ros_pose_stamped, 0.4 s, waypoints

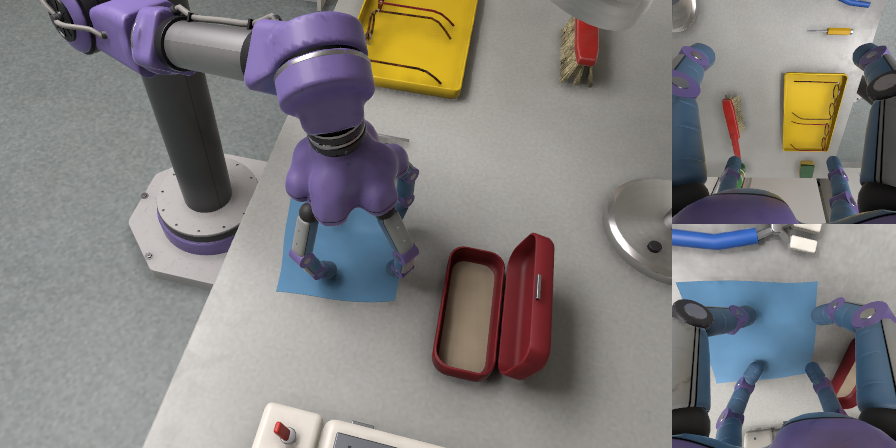R 753 -356 25, 15 8 -98, 95 -29 12, 95, tips 0 -57 179, 57 0 179, 0 57 179, -57 0 179. L 736 -40 298, 0 0 -100, -42 -91 0, 195, tips 0 110 179, 110 0 179, 0 -110 179, -110 0 179. Camera 952 -718 622, -33 49 -81, 83 55 0
right_pose: {position: {x: 0.7526, y: -0.3558, z: 0.0254}, orientation: {x: 0.798, y: 0.596, z: 0.086, w: 0.013}}
right_gripper: {position: 0.0945}
right_thumb: {thumb_x: 0.0000, thumb_y: -0.0570, thumb_z: 0.1786}
right_index: {index_x: 0.0571, index_y: -0.0001, index_z: 0.1789}
right_middle: {middle_x: 0.0000, middle_y: 0.0571, middle_z: 0.1789}
right_ring: {ring_x: -0.0569, ring_y: -0.0001, ring_z: 0.1787}
left_pose: {position: {x: 0.7359, y: -0.0397, z: 0.2976}, orientation: {x: 0.977, y: -0.215, z: 0.000, w: 0.000}}
left_gripper: {position: 0.1954}
left_thumb: {thumb_x: 0.0000, thumb_y: 0.1098, thumb_z: 0.1788}
left_index: {index_x: 0.1099, index_y: 0.0000, index_z: 0.1788}
left_middle: {middle_x: 0.0000, middle_y: -0.1099, middle_z: 0.1788}
left_ring: {ring_x: -0.1099, ring_y: 0.0000, ring_z: 0.1788}

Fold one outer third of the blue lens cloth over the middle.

right_pose: {position: {x: 0.7418, y: -0.3704, z: 0.0217}, orientation: {x: 0.808, y: 0.583, z: 0.085, w: 0.015}}
right_gripper: {position: 0.0957}
right_thumb: {thumb_x: 0.0000, thumb_y: -0.0573, thumb_z: 0.1787}
right_index: {index_x: 0.0569, index_y: -0.0001, index_z: 0.1785}
right_middle: {middle_x: 0.0000, middle_y: 0.0569, middle_z: 0.1785}
right_ring: {ring_x: -0.0576, ring_y: -0.0001, ring_z: 0.1785}
left_pose: {position: {x: 0.7360, y: -0.0397, z: 0.2975}, orientation: {x: 0.977, y: -0.215, z: 0.000, w: 0.000}}
